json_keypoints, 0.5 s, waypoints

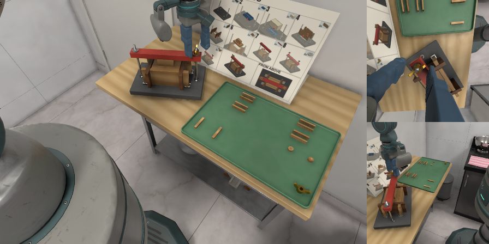R 614 -24 964, 0 0 -100, -83 56 0, 50. Camera 47 -293 1412, 53 29 -80, 43 -90 -5
{"arm": {"points": [613.4, -24.9, 1084.1, 642.7, -44.0, 964.1, 584.7, -4.9, 964.1]}}

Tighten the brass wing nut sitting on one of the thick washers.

{"arm": {"points": [612.2, -43.5, 1084.5, 645.7, -34.8, 964.4, 578.0, -52.3, 964.6]}}
